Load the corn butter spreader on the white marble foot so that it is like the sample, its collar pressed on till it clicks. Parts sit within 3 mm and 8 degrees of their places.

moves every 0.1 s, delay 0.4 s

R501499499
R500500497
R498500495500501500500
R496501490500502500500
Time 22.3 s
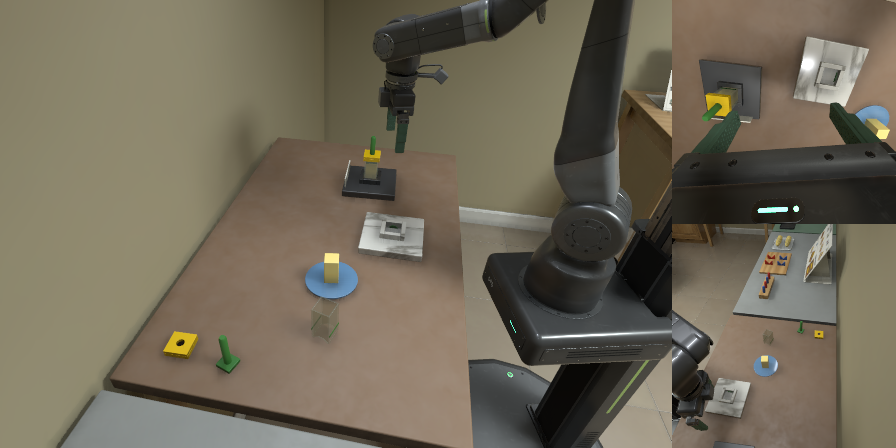C537 R532613479500600500506500400110e590511421

R495501484500502500496
R493502478500503500500
R491503473500504500493
R489504469500505500500
R487504467500505501500
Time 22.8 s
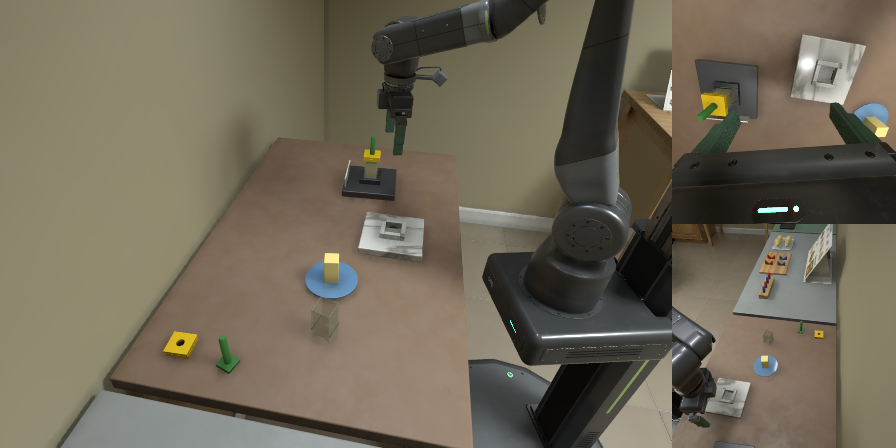C537 R530613475500600500504500400110e590511419

R487504465500505501500
R487503464500505500495
R487504464500506500500
R487504464499506500497
R486504464499505500500
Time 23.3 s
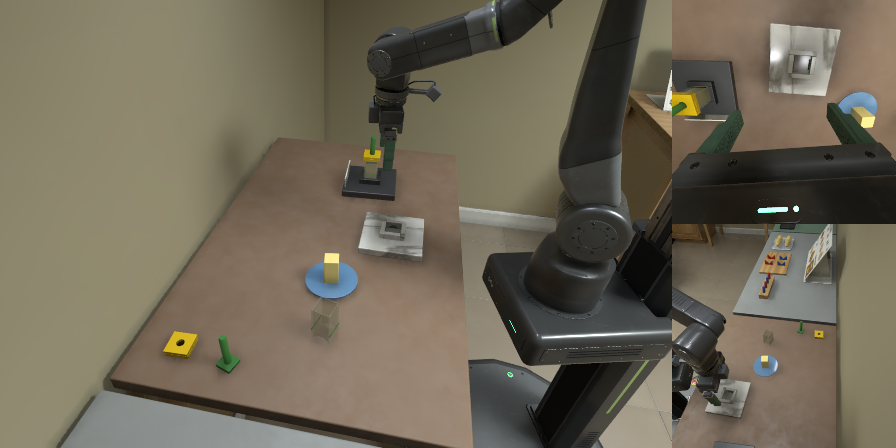C537 R523616458500600500494500400103e590510414

R486504464500505500497
R486505463500506501500
R486505464499506501497
R487504465499505500500
R487504465500505500500
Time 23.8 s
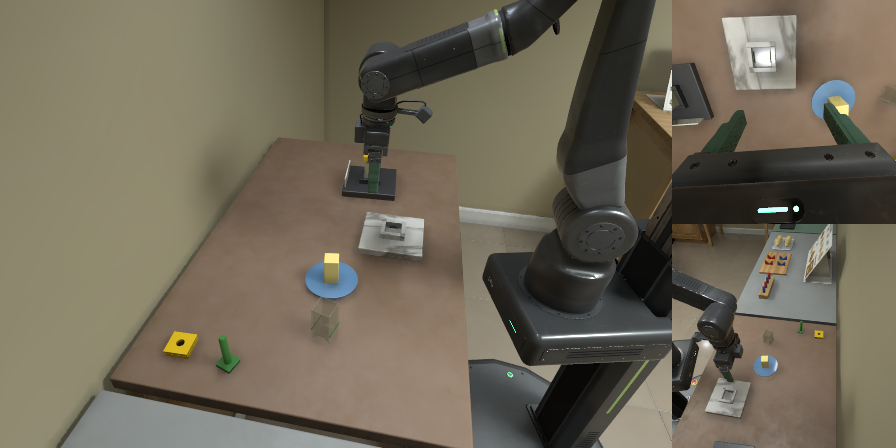C537 R516618441501600500485500401092e589510410

R486504465500506500500
R486504465499506500495
R487503465499505501500
R487503465499505501497
R487504464500506500500
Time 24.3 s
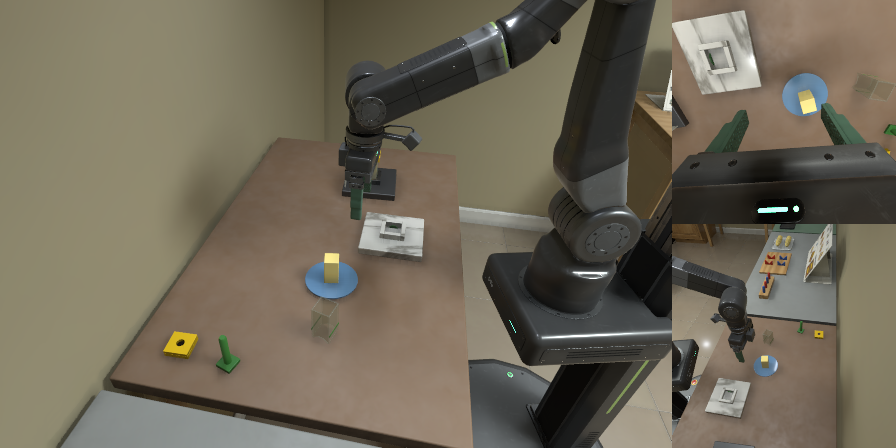C537 R507621419500600501473501404089e583512403

R487505464500506500497
R487506465499505500500
R487506465499505500500
R488509466500506501500
R489514468500506501495
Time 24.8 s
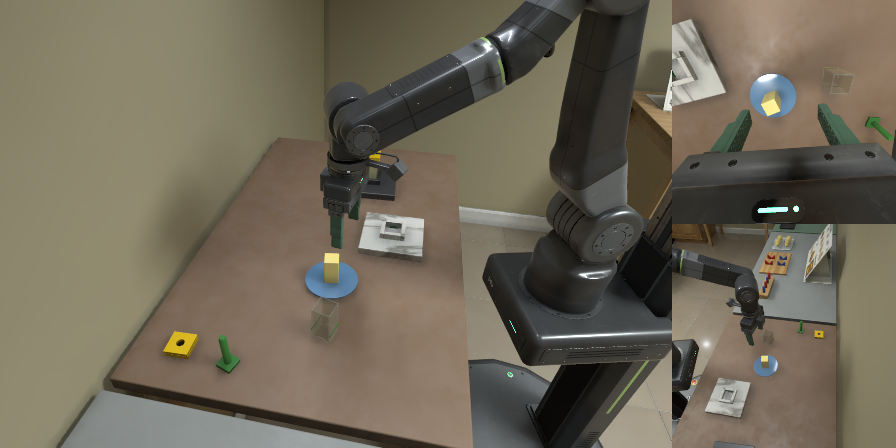C537 R499623399500600501462501407078e577514397

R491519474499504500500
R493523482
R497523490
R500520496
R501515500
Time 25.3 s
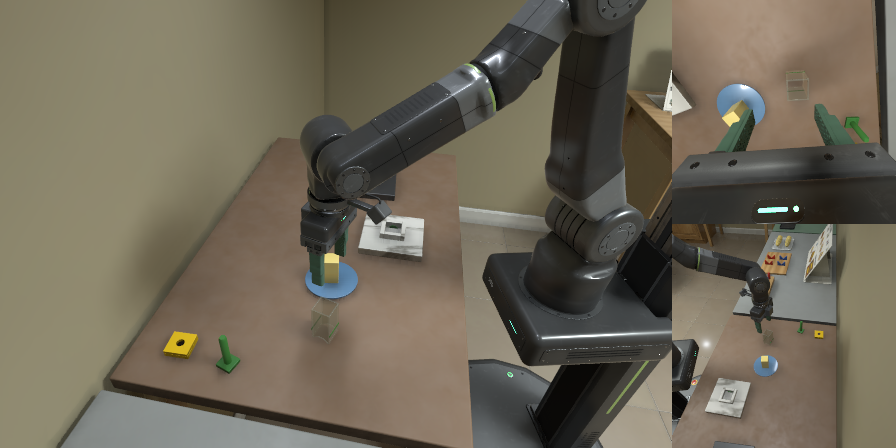C537 R492630381500600500453501412073e568519389

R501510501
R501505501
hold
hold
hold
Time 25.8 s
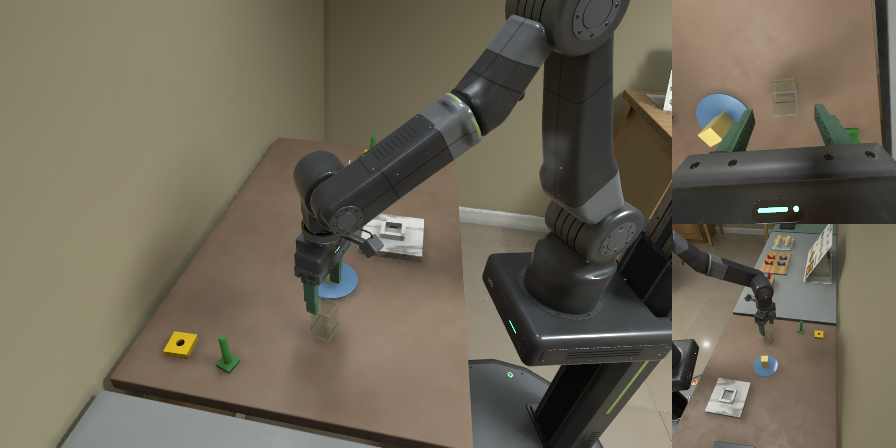C537 R491640378500600500453500412073e562523386

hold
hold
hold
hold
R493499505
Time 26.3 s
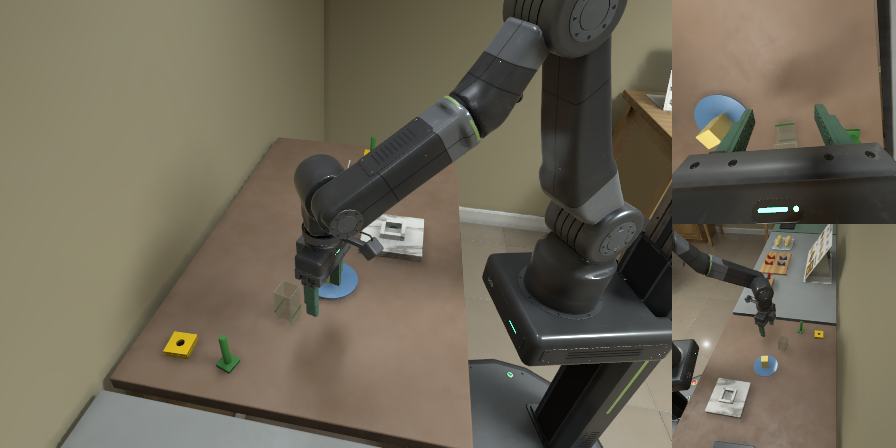C537 R491641379500600500453500412073e562523386

R484499511
R477499515500499500500
R473499517
R472500518
R473502517500499501500
R480507513
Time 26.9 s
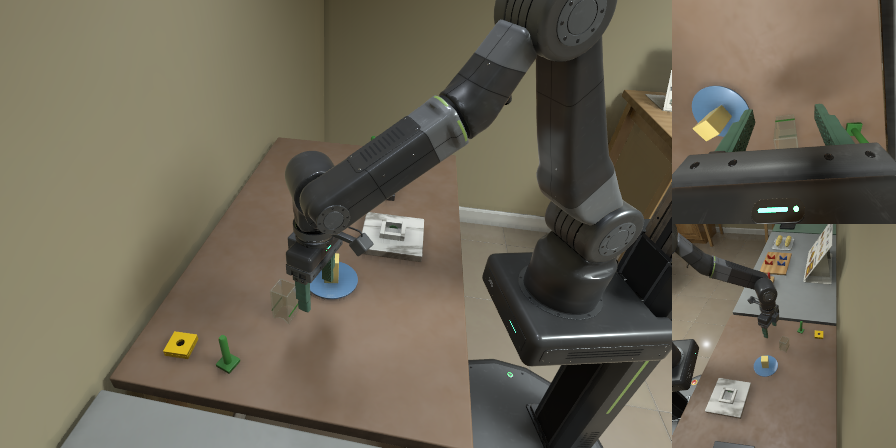C537 R485641382500600500454500411073e558525387

R488511508500499500500
R495508503
hold
R501499500
hold
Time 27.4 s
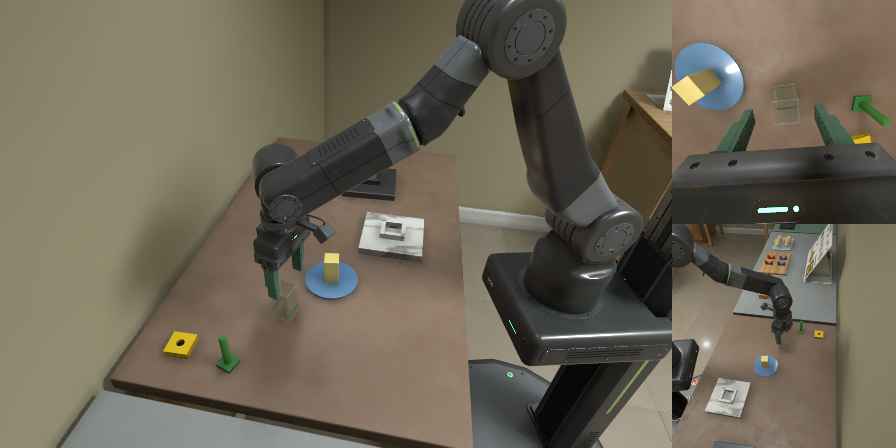C537 R472644390500600500455500411073e548532390

hold
R500503500
R500507500500500501494
R501510500
R501512500500499500500
R501513500500499500494
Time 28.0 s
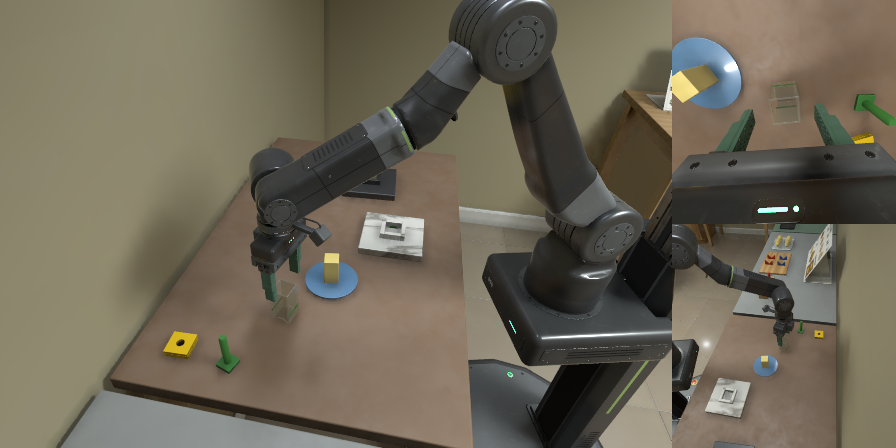C537 R472645390500600500455500410073e547532389

R501512500
R501510500500500500494
R500508500
R500504500
hold
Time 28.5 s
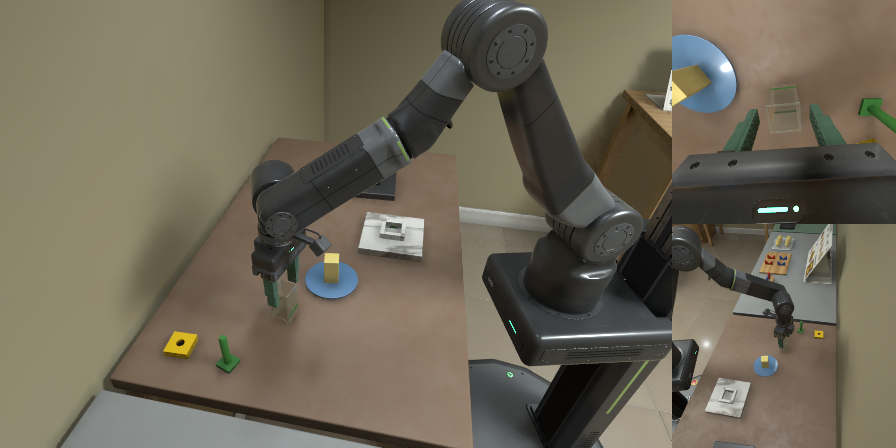C537 R472651390500600500456500410061e544535389

R501499500500500500494
hold
R501500500500500500494
hold
R501499501500500500494
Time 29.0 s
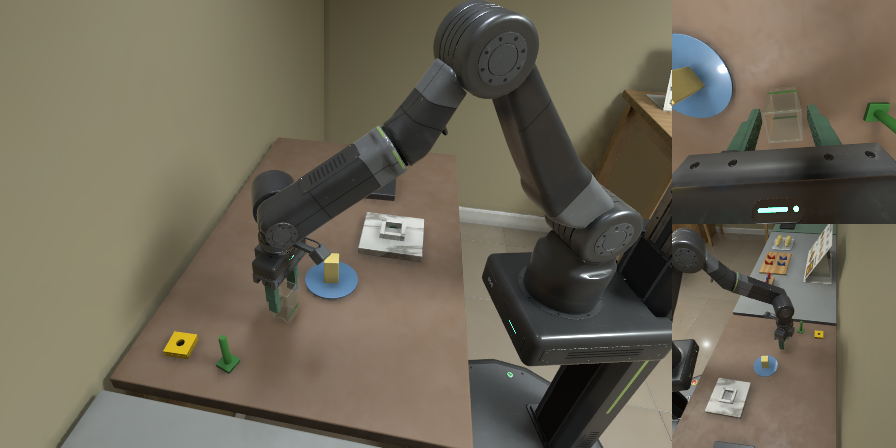C537 R471654390500600500456500410055e543536388

hold
R501499500500500500494
hold
hold
hold
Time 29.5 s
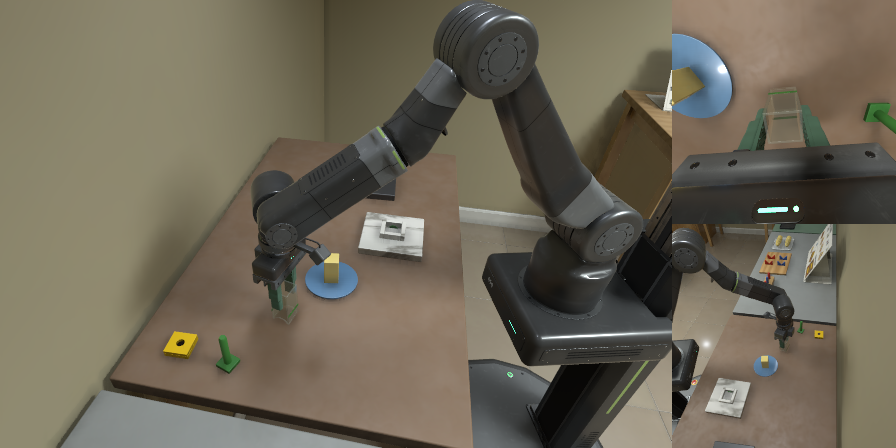C537 R471654390500600500456500410038e543536388

R501496500
R501492500
R501486500
R501480501
R501474501
R501470501
R503467502
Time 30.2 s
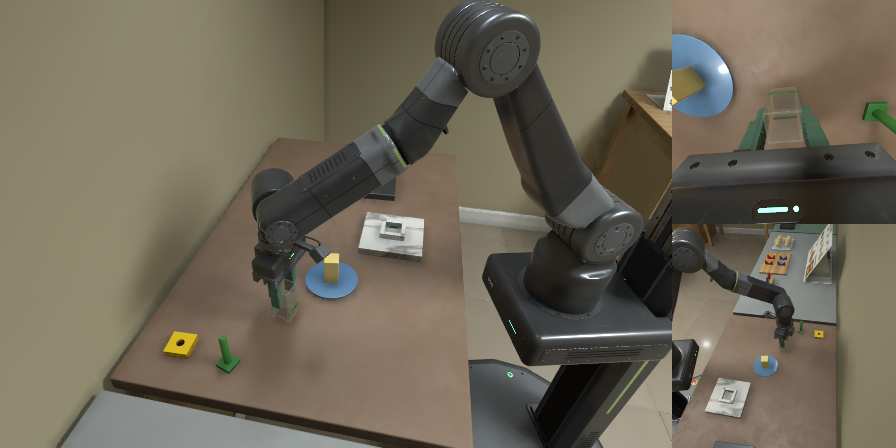C537 R471653390500600500456500410038e543536389

R506465506500499500500
R513468512500498500500
R519474518500497500500
R523484524500496500500
R526492527500496500500
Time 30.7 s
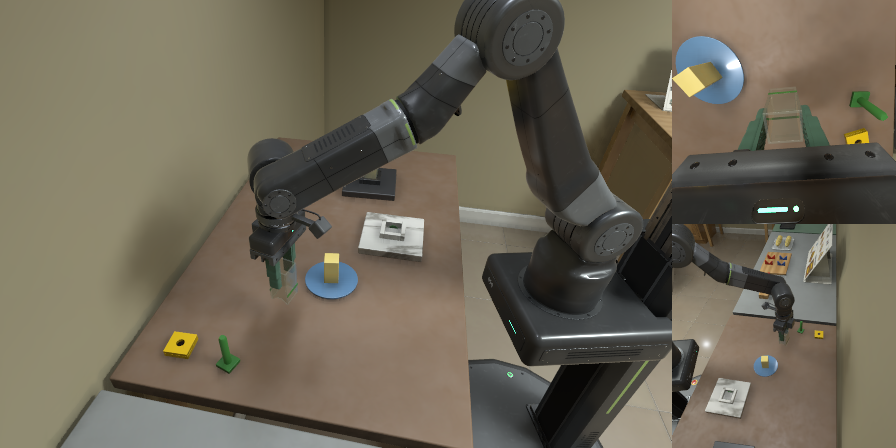C537 R472637391500600500456500410038e552528391

R527497527500497500500
R528499526501497500500
R528500527501497500500
R528500528500497499500
R528500528500497499500
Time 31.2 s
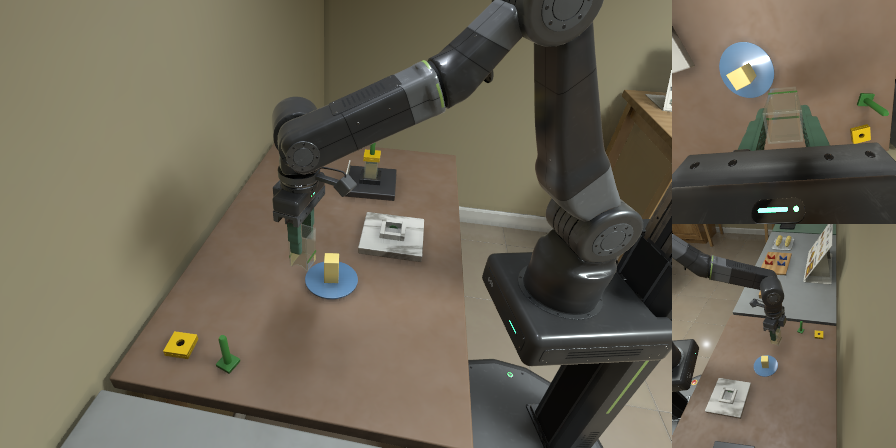C537 R482627401500600500462499408038e562521396

R528500527500496500500
R528500527500496500500
R527500528501497500500
R528500528501497500500
R528500527500497500500
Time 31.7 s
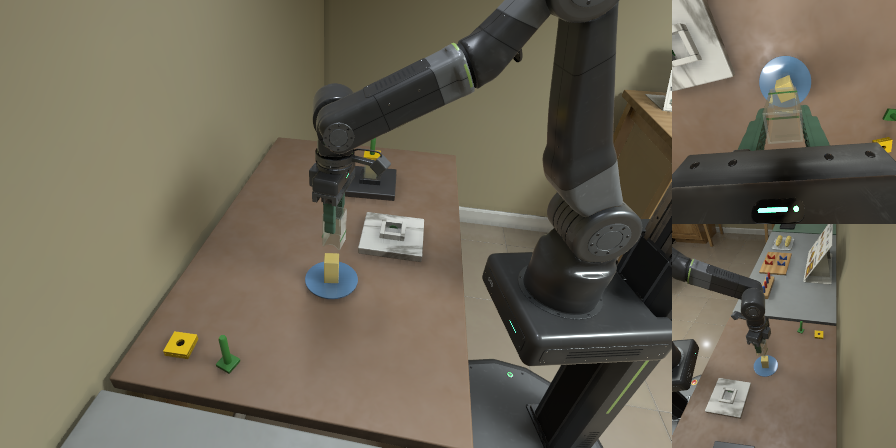C537 R498627417500600500468500405038e574515403

R528500526500497500500
R528499526501497499500
R528500527501497499500
R527502527500496500500
R526507525
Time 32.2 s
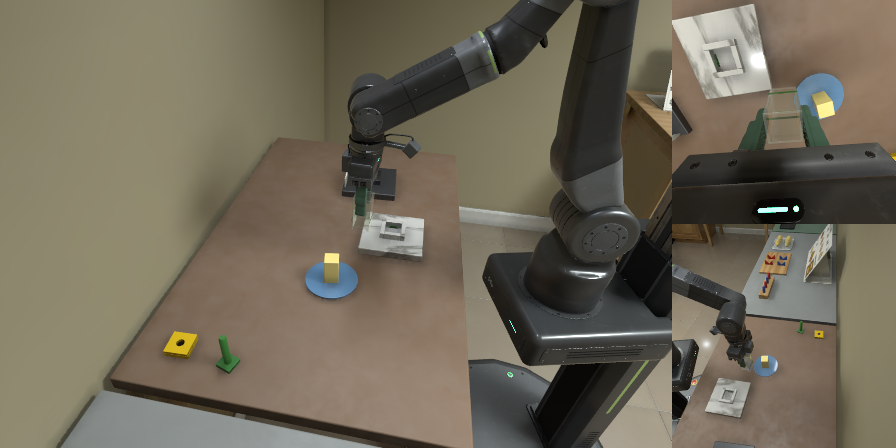C537 R514628433499600499474499403038e583512408

R524511522501499500500
R518518517
R511523510
R505524504
R502520501
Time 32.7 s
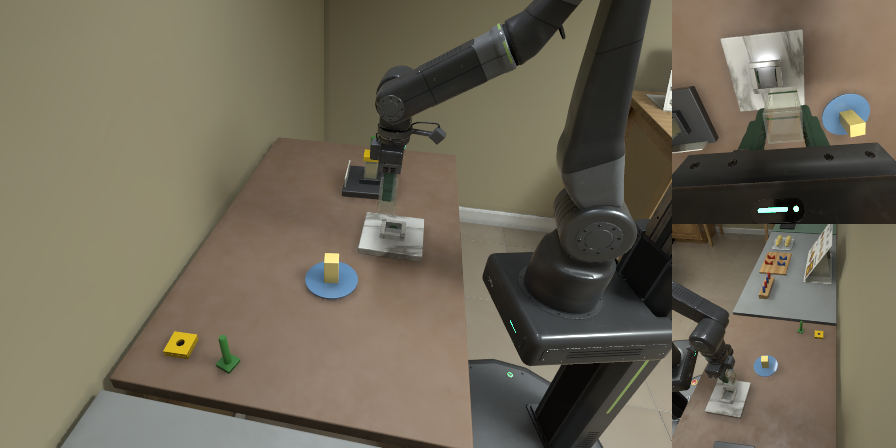C537 R528630447500600499479499402038e589511412

R501514500
R501508500
R501503499
hold
hold
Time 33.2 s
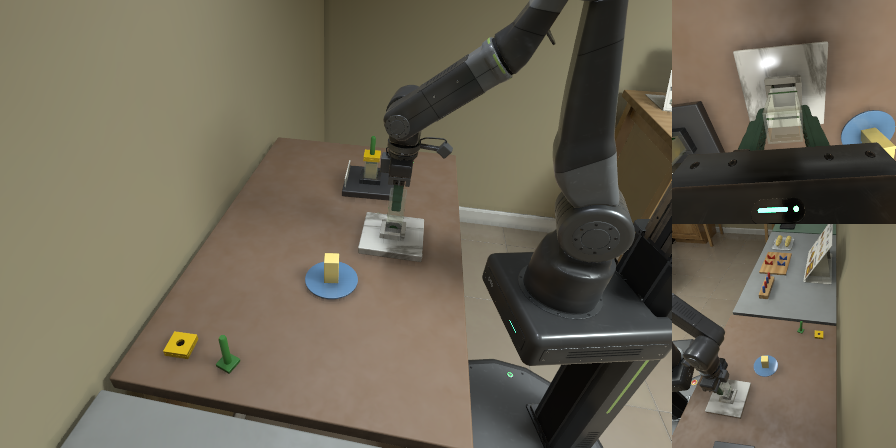C537 R532642451500600500480500402038e581513416

hold
hold
hold
R500500499
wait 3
R500500500
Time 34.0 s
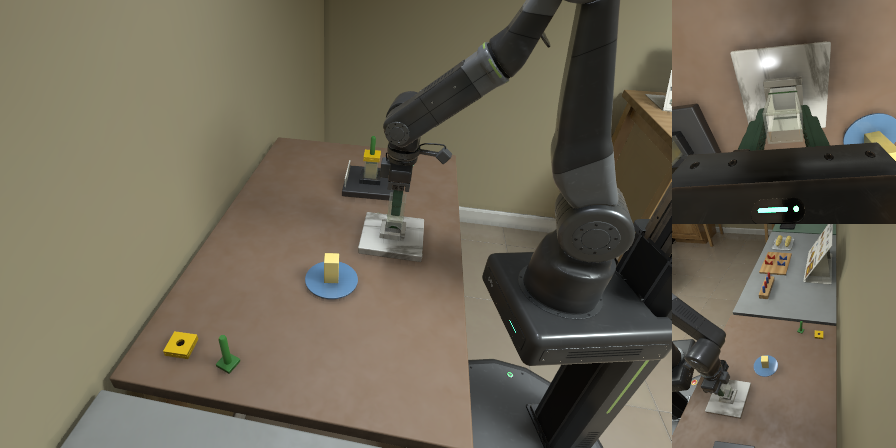C537 R532643451500600500480500402038e581513416

R500501500
R499502500
R499502499500499500500
R500503499
R501503499
R501503500
R500503500
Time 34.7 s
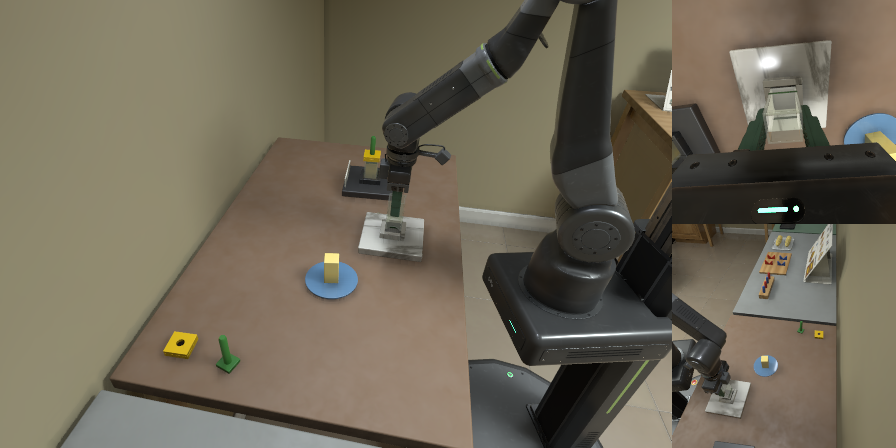C537 R532644451500600500480500402038e579514417

R500503500
R500499499
hold
R501500500
R501500500
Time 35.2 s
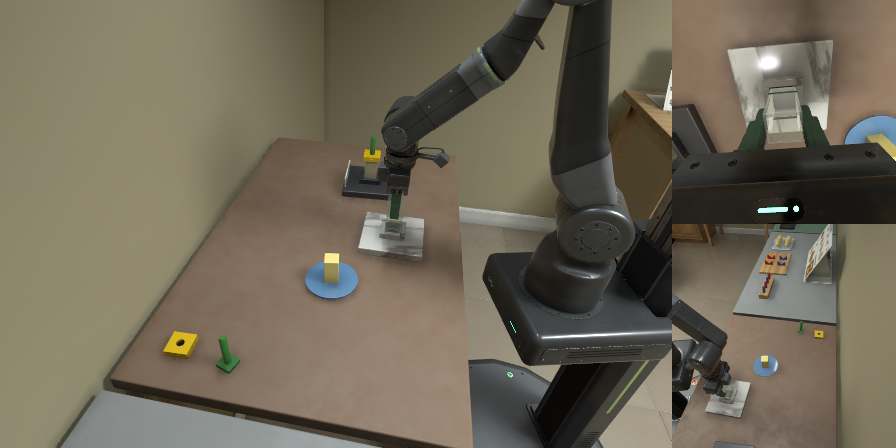C537 R532646451500600500481500402038e578514417

hold
hold
hold
hold
hold
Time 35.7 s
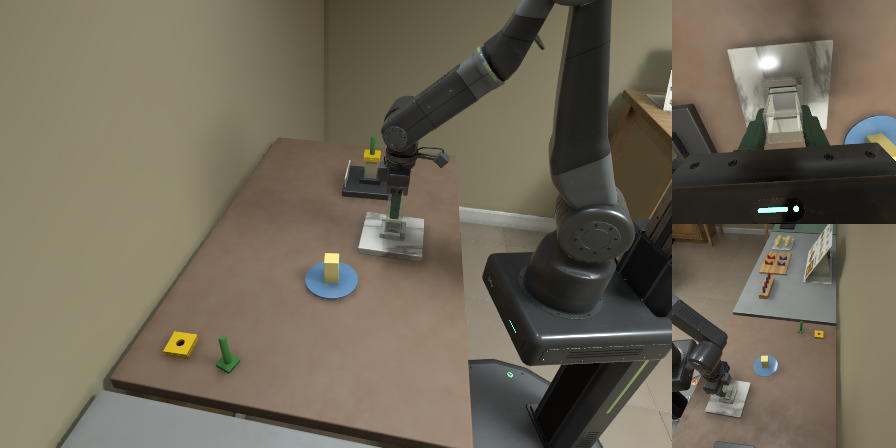C537 R532645451500600500481500402038e578514417

R501500500
R501501500
R501502499
R501503499
R501499500
hold
R500500499
R500500499
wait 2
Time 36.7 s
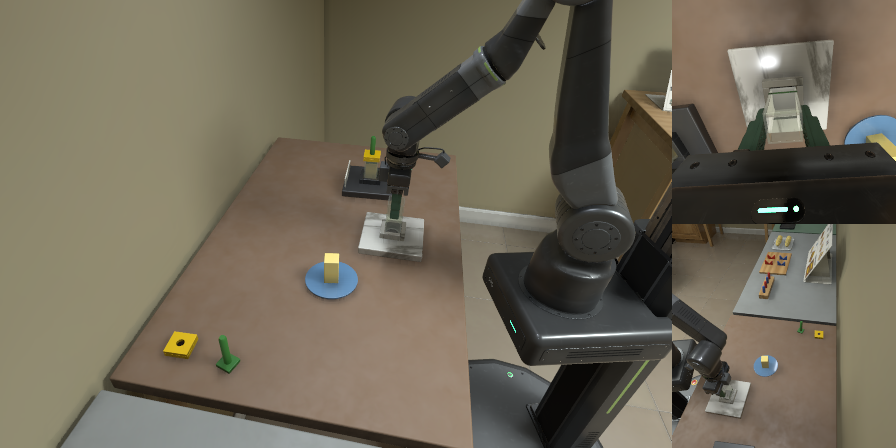C537 R532645451500600500481500402038e578514417

R501499499500501500500
hold
hold
R501500499500500500490
R501501499
R501502499
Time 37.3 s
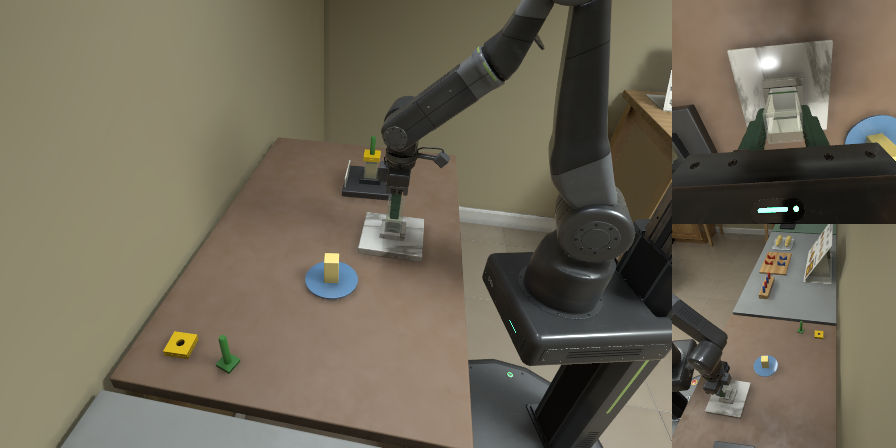C537 R532645451500600500480500402038e578514417

R501502500
R501502500
R501502499
R501502499
R501502499
R501503499
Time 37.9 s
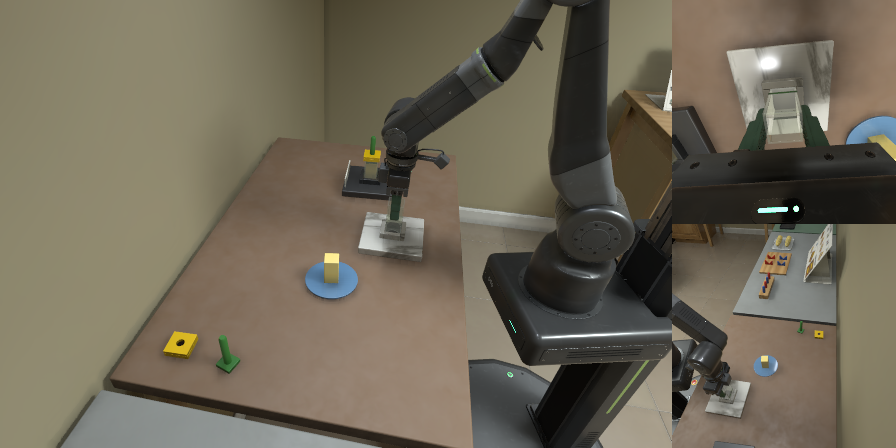C537 R532647451500600500480500402038e577515417

hold
R501502500
R501502500
R501502499
R500502499
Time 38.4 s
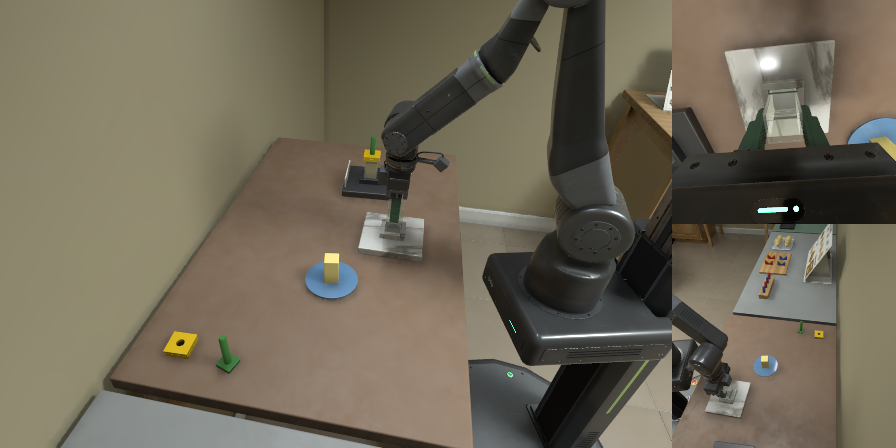C537 R532648451500600500480500402038e576515418

R501503499
hold
R501503499
hold
R501502499
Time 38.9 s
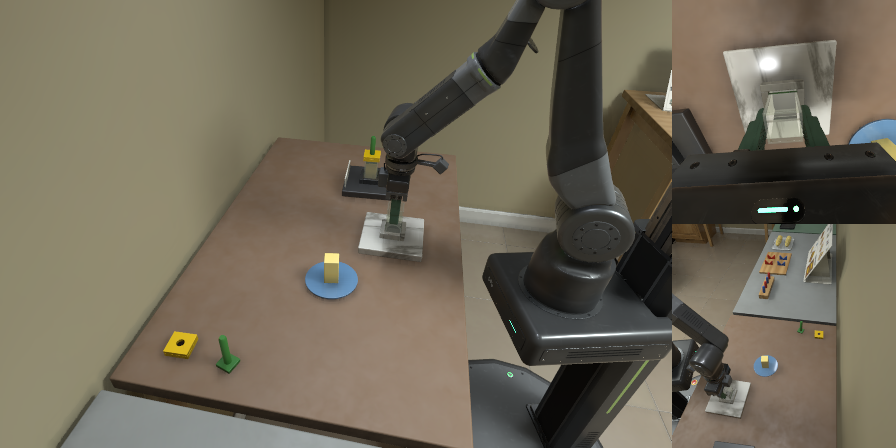C537 R532649451500600500480500402038e575516418

hold
hold
R500502500
R501502500
R502502499
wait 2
R501503498
hold
R501502498
R500502498
hold
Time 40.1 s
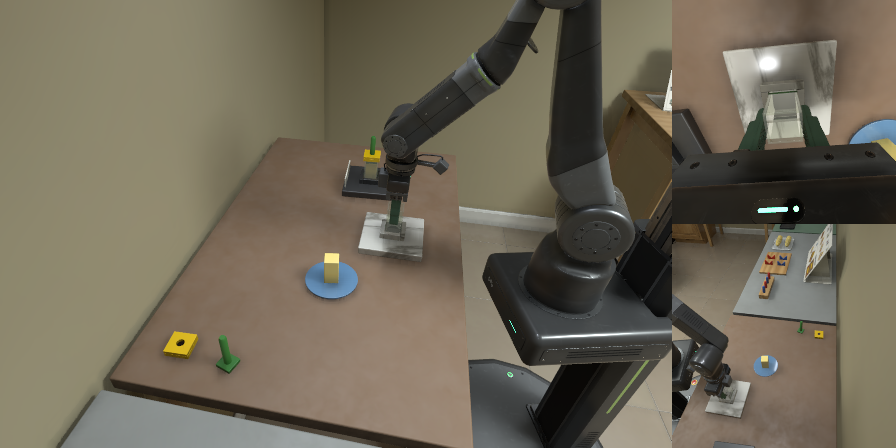C537 R532649451500600500480500402038e575516418

R499502499
hold
R499503500
hold
R500502501
hold
R500502501
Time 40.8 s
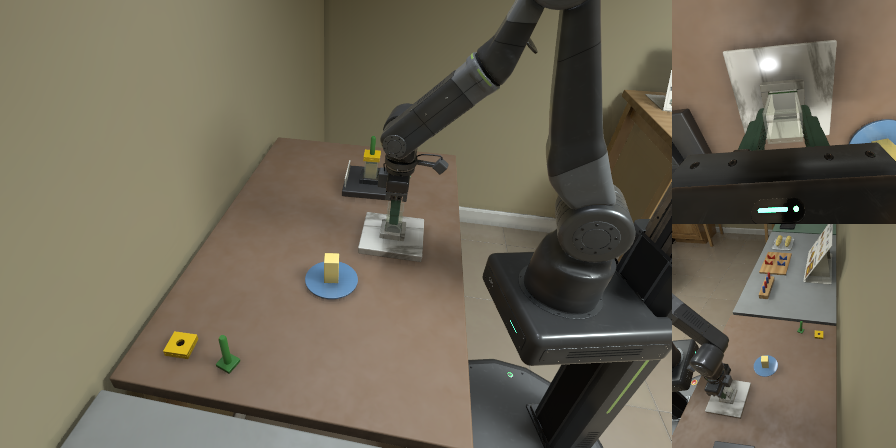C537 R532649451501600500480500402038e575516418

R501502501
R502502501
R503502501
R503502500
hold
R503503498
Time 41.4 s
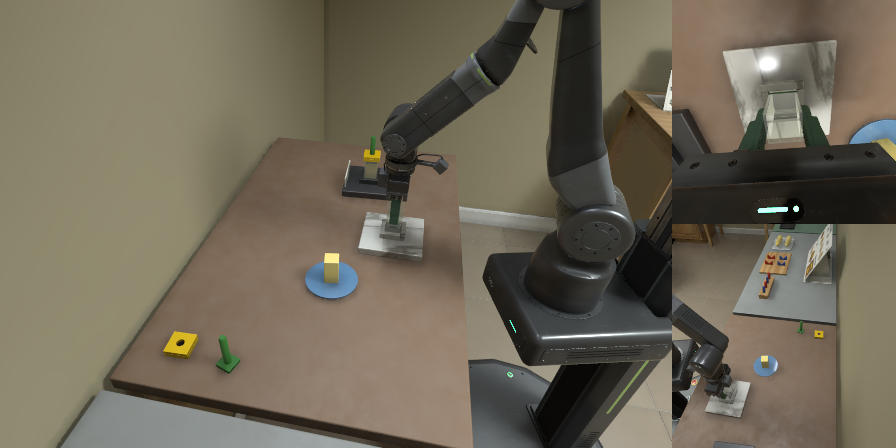C537 R532649451500600500480500402038e575516418

hold
R503502497
R502502497
R502503496
R501503496
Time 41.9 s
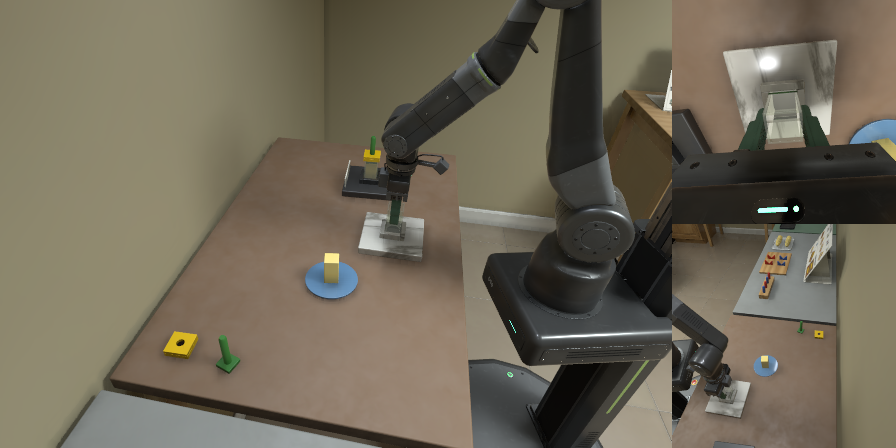C537 R532649451500600500480500402038e575516418

hold
R500502496
R499502497
hold
R499503498
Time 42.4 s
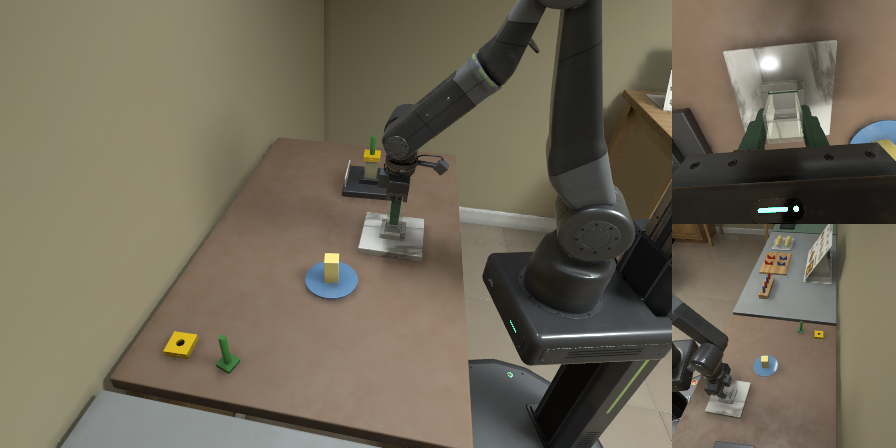C537 R532649451500600501480501402038e575516418

R498503498
R498502499
R498502500499500501500
hold
R499502501
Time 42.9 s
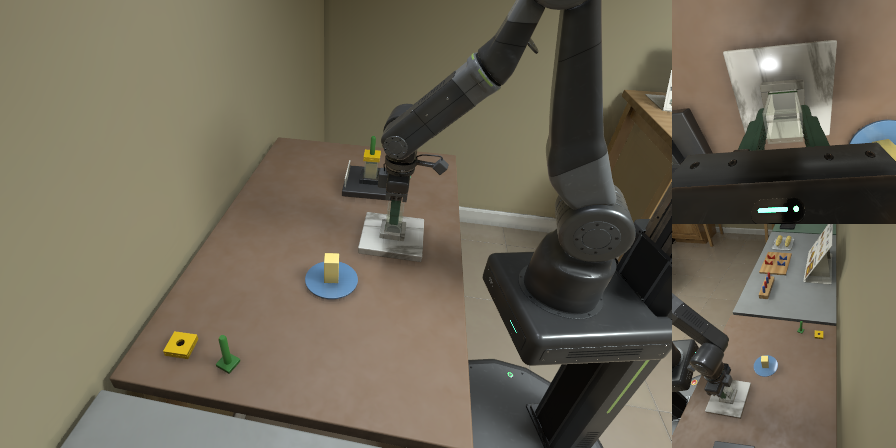C537 R532649451501600501480501402038e575516418

hold
R500502501
R501502501
hold
R502502501
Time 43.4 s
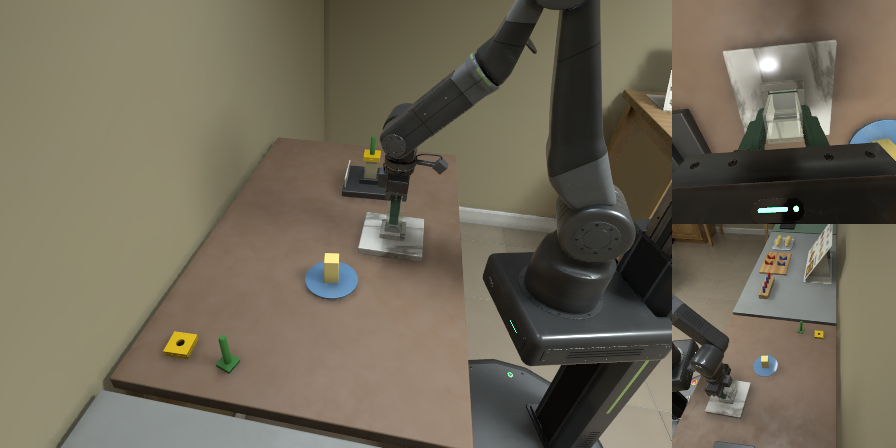C537 R532649451500600500480500402038e575516418

R502502500
R502503499
R502502499
hold
R502502499
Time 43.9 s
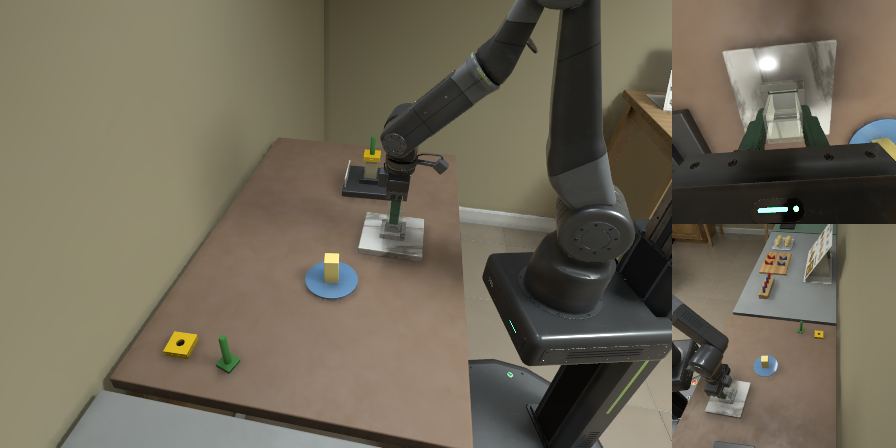C537 R532649451500600500480499402038e575516419

R501503499
hold
R502502499
R502502499500502500500
R501502499
R501503499500500500500
R501503499500498500500
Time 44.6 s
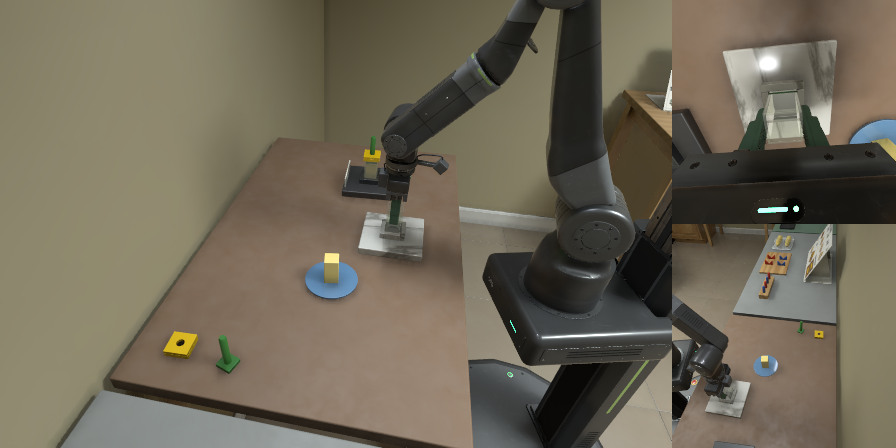C537 R532649451500600500480500402038e575516418

hold
R501502499500498500500
R502502499500499500500
R502502500500501500500
R502502499500502500500
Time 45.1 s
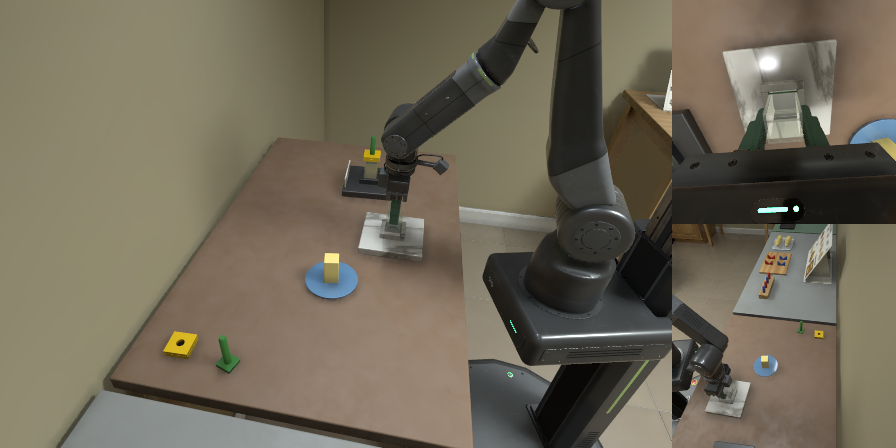C537 R532649451500600500480500402038e575516418

R501503498500503500500
R502503499
R502502498499499500500
R501502498
R501503497500499500500
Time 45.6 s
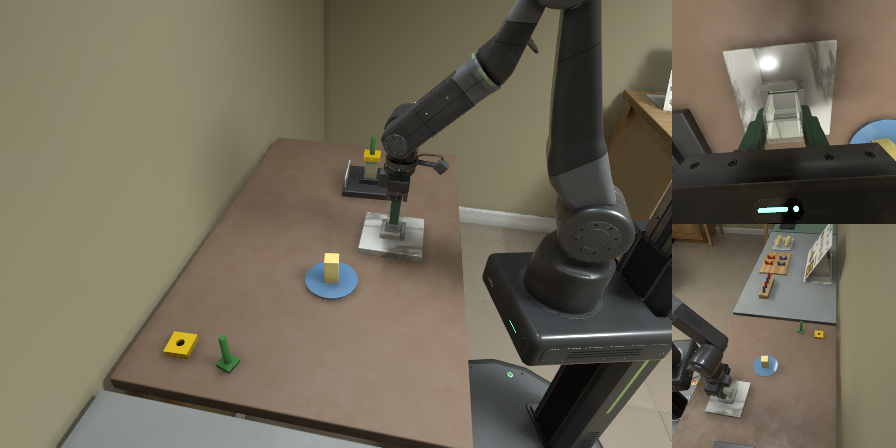C537 R532649451500600501479500402038e575516418

R501503498500498500500
R501502498
R500502498499501500500
hold
R500503498500502500500
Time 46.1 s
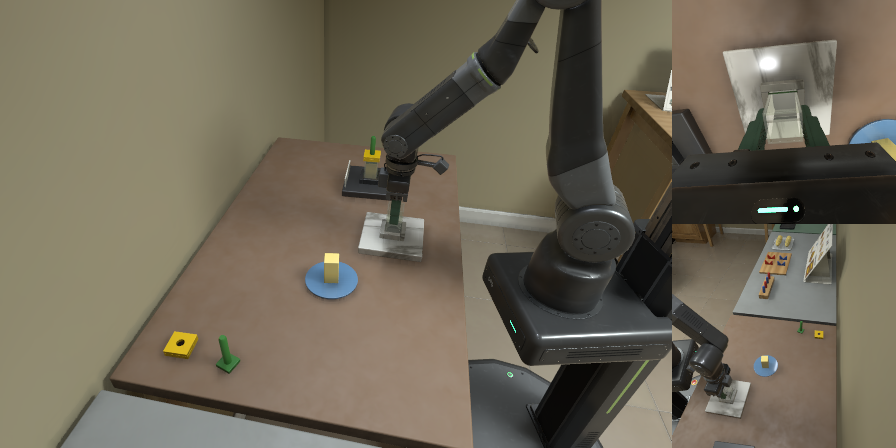C537 R532649451500600501480501402038e575516418

hold
R499502499
R500502500
hold
R500503499
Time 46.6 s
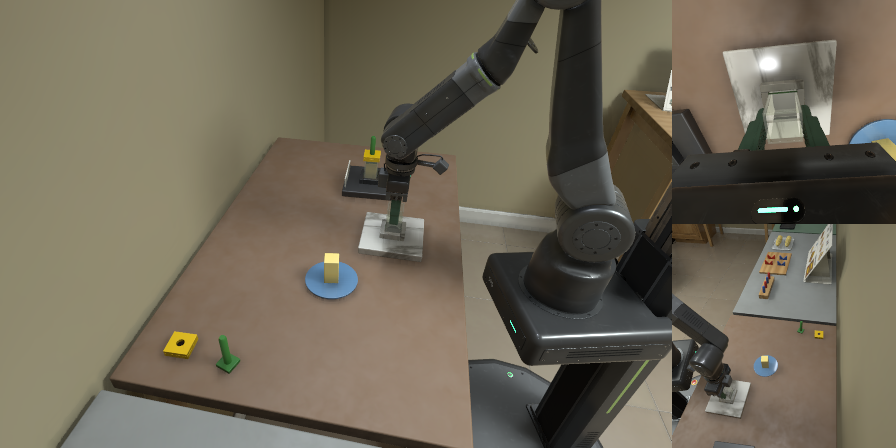C537 R532649451500600501479501402038e575516418

R500502500
R501502500
R501502499
R502503499500499500500
R502502499500497500500
R501502498
R502503498500500500500
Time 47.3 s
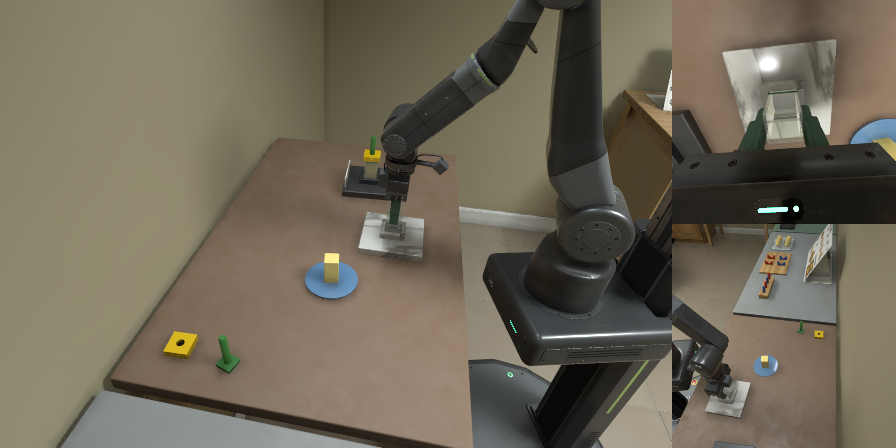C537 R532649451500600500479500402038e575516418

R501503498500501500500
R501502497499502500500
R500502497499503500500
R500503497499501500500
R499503497
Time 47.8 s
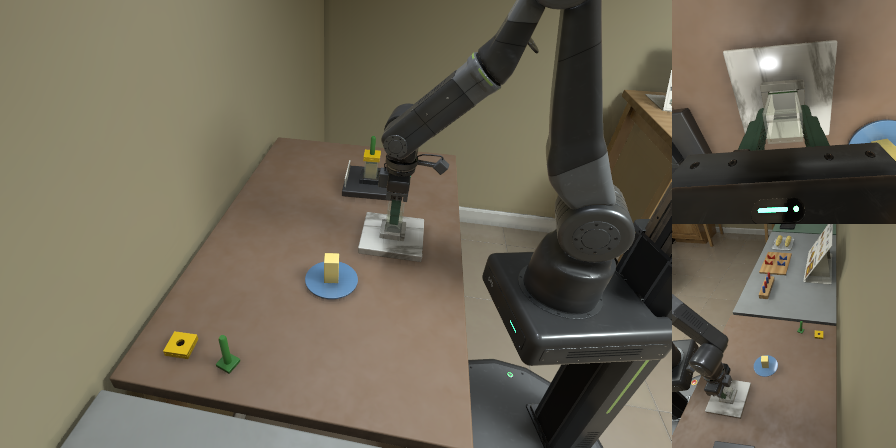C537 R532649451500600501480500402038e575516418

R499502498
hold
R498502498
R498503499500499501500
R499503499500498501500
R499502500500498501500
R499502500500500500500
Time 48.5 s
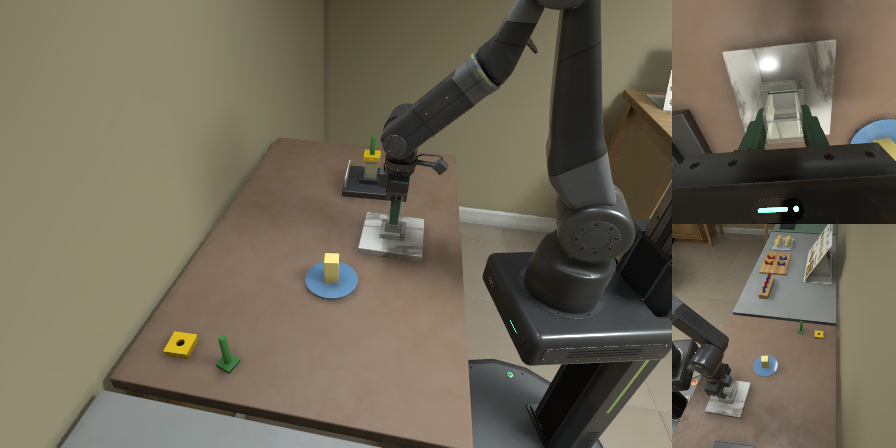C537 R532649451500600500479500402038e575516418

R500502500500502500500
R501502501500503501500
hold
R502502500500499500500
R503502500500497500500
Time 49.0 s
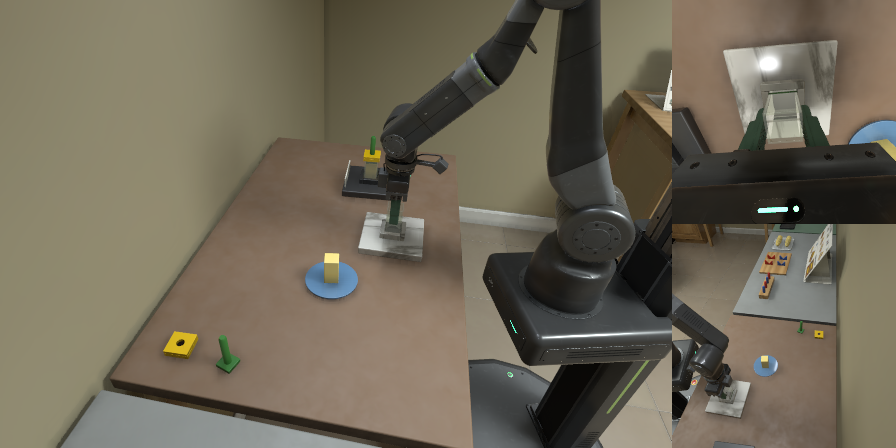C537 R532649451501600500480500402038e575516418

R503503500
R503503499500501499500
R503502499500503499500
R504502498
R503503497500499499500
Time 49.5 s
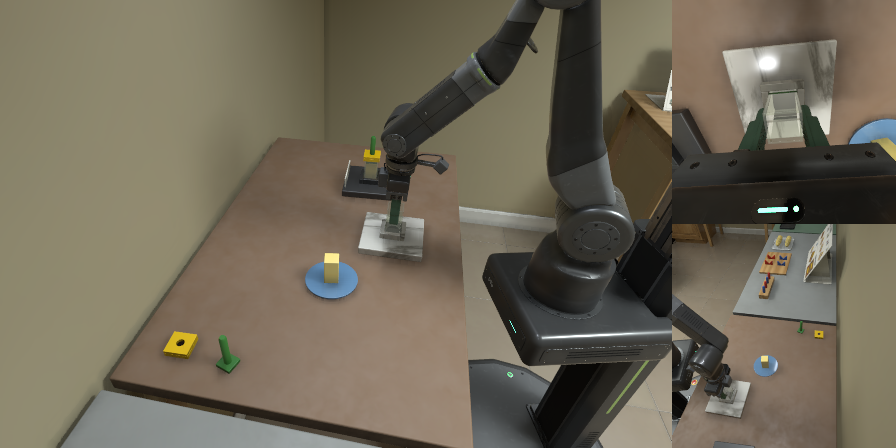C537 R532649451499600500481500402038e575516418

R503503497500497499500
R503502496
R503503496499501499500
R502503496499503499500
hold
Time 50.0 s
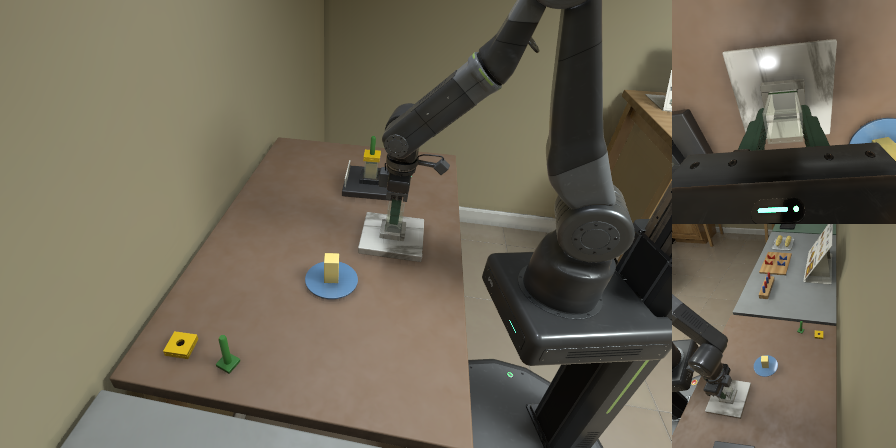C537 R532649451499600501480501402038e575515418

R501502496
R500502496499500500500
R500503496
R500503497
R500503497498499500500
